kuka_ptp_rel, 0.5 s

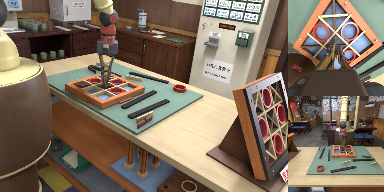R joints 10 7 46 100 3 28 -57, 478 -72 86, -2 2 -100, 71 -71 -3, 7. Torso joints 282. Base. Camera -249 -889 507, 71 56 -42, 65 -76 8

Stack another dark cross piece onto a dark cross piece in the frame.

PTP_REL {A1 0.03, A2 0.34, A3 0.13, A4 -0.20, A5 0.00, A6 -0.27, A7 -0.03}
GRIP(0.4)
